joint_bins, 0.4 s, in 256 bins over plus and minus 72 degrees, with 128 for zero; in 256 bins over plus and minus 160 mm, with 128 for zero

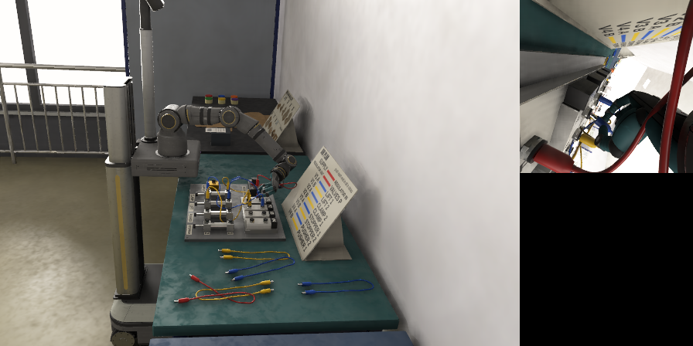R joints 11 76 -14 54 124 -89 -122, 423 -310 84, -89 -27 -37, 25 -96 10, 1, tips 14 28 91, 17 46 93, 6 38 52. Torso joints 593. Base. Camera 267 -1864 832, 9 92 -39, 100 -8 6

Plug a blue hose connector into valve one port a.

128 131 129 121 128 125 125 0 128 128 128 128 128 128 128 128 128 128 128 128 128
